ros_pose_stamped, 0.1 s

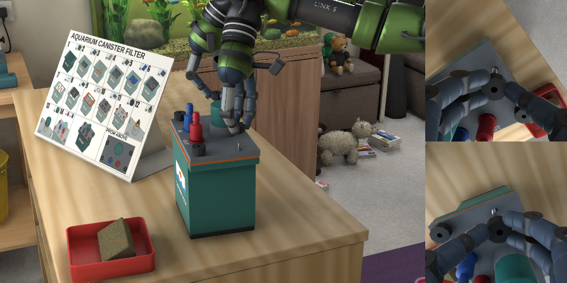R 668 -104 243, -5 0 -100, -100 8 5, 13, tips 0 -14 143, 12 15 145, -12 16 146. L 638 68 241, -2 -3 -100, 46 89 -4, 13, tips 0 16 144, 12 -14 145, -12 -14 145. Base. Camera 736 1124 672, -5 -91 -40, -100 6 -2
right_pose: {position: {x: 0.6679, y: -0.1039, z: 0.2427}, orientation: {x: 0.677, y: -0.736, z: -0.019, w: 0.017}}
right_gripper: {position: 0.0128}
right_thumb: {thumb_x: 0.0000, thumb_y: -0.0143, thumb_z: 0.1426}
right_index: {index_x: 0.0115, index_y: 0.0147, index_z: 0.1450}
right_middle: {middle_x: -0.0115, middle_y: 0.0164, middle_z: 0.1455}
left_pose: {position: {x: 0.6379, y: 0.0680, z: 0.2406}, orientation: {x: -0.237, y: -0.971, z: 0.019, w: 0.008}}
left_gripper: {position: 0.0127}
left_thumb: {thumb_x: 0.0000, thumb_y: 0.0157, thumb_z: 0.1440}
left_index: {index_x: 0.0115, index_y: -0.0143, index_z: 0.1452}
left_middle: {middle_x: -0.0115, middle_y: -0.0138, middle_z: 0.1452}
base: {forward: 0.0000, left: 0.0000, turn_left: 0.000}

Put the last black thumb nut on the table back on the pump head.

right_pose: {position: {x: 0.6699, y: -0.1057, z: 0.2328}, orientation: {x: 0.676, y: -0.735, z: -0.028, w: 0.034}}
right_gripper: {position: 0.0000}
right_thumb: {thumb_x: 0.0000, thumb_y: 0.0161, thumb_z: 0.1253}
right_index: {index_x: 0.0115, index_y: -0.0137, index_z: 0.1299}
right_middle: {middle_x: -0.0115, middle_y: -0.0163, middle_z: 0.1268}
left_pose: {position: {x: 0.6364, y: 0.0675, z: 0.2321}, orientation: {x: -0.237, y: -0.971, z: 0.011, w: 0.007}}
left_gripper: {position: 0.0000}
left_thumb: {thumb_x: 0.0000, thumb_y: -0.0073, thumb_z: 0.1330}
left_index: {index_x: 0.0115, index_y: 0.0077, index_z: 0.1342}
left_middle: {middle_x: -0.0115, middle_y: 0.0077, middle_z: 0.1347}
base: {forward: -0.0003, left: 0.0001, turn_left: 0.000}
